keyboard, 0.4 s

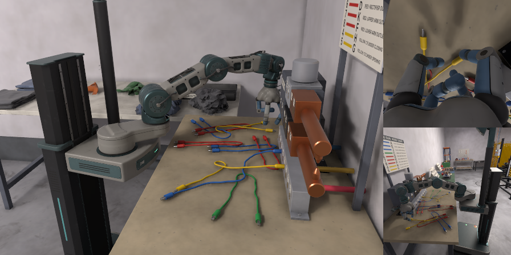R 328 549 1414, -6 100 1, -24 0 -97, 25, tips 0 -22 157, 49 0 157, 0 22 158, 23 0 98. Base. Camera 601, -1 38 93, 100 2 0

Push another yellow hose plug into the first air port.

> d1 s1
